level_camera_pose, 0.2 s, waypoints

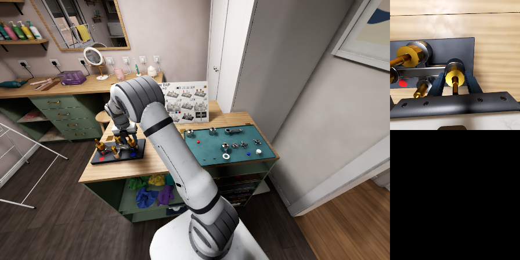R -371 571 520, 0 100 -1, 98 0 20, 45. Base. Head -31 43. Camera 657, 0 68 74, 100 0 0
R407643380500600499598500520045 B500500500 E500500

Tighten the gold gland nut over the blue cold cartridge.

R407643380501600499598499519054 E501500
